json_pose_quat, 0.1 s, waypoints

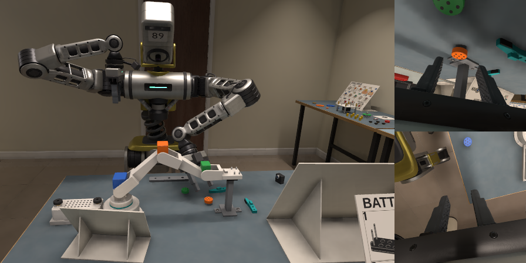R 208 -161 327, 0 0 -100, 100 -6 0, 35. L 424 161 56, 57 35 -74, -52 85 1, 54. Base. Camera 1268 3 513, -95 14 -28, 14 99 4
{"right": {"position": [0.208, -0.161, 0.327], "rotation": [0.002, 0.729, 0.685, 0.000], "gripper": 0.035}, "left": {"position": [0.424, 0.161, 0.056], "rotation": [0.345, -0.250, 0.899, 0.100], "gripper": 0.054}, "base": [0.000, 0.000, 0.000]}

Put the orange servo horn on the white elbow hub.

{"right": {"rotation": [0.002, 0.728, 0.686, 0.003]}, "left": {"position": [0.446, 0.173, 0.026], "rotation": [0.344, -0.251, 0.899, 0.100]}, "base": [0.000, 0.000, 0.001]}
